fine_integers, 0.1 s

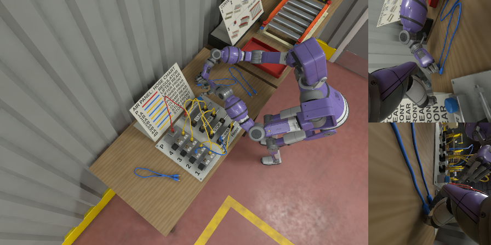R 708 -225 833, 72 5 -69, -7 100 0, 7, tips 15 32 124, 15 64 126, 7 43 74, -10 40 66. L 669 -84 922, 72 -3 -69, 4 100 0, 14, tips 15 -26 124, 15 -67 126, 7 -43 74, -10 -40 66. Base. Camera 732 833 2370, 3 -43 -90, -100 -3 -2
70752,-22546,83318,-857,23320,368,651,1504,3212,12416,1494,6379,12628,656,4348,7395,-979,4043,6613,66918,-8359,92242,506,23373,-191,1418,1453,-2618,12413,1489,-6740,12560,666,-4333,7401,-985,-4014,6625,0,0,0

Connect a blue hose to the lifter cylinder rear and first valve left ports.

70757,-22558,83254,-860,23315,358,628,1459,3191,12396,1501,6328,12528,646,4328,7311,-977,4042,6539,66922,-8360,92250,507,23372,-191,1402,1451,-2626,12413,1501,-6699,12596,659,-4386,7365,-985,-3986,6651,1,0,0
